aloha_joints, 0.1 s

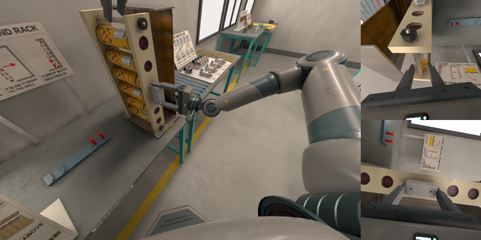R joints 100 43 -124 127 -49 -39 -135, 617 -8 298, 58 82 0, 0 0 100, 90. L joints 140 9 -112 79 -82 92 -72, 691 83 574, 57 36 -74, -68 70 -19, 44. Torso joints 701. Base. Camera 135 -19 625, 66 -14 -73, -21 -98 0
[2.450, 0.158, -1.955, 1.383, -1.430, 1.609, -1.263, 0.34, 1.743, 0.747, -2.167, 2.213, -0.858, -0.679, -2.362, 0.70, 0.701, 0.000, 0.000, 0.000]

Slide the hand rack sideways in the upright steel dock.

[2.508, 0.304, -1.974, 1.588, -1.426, 1.593, -1.213, 0.42, 1.757, 0.744, -2.172, 2.219, -0.837, -0.684, -2.374, 0.62, 0.699, 0.000, 0.000, 0.000]
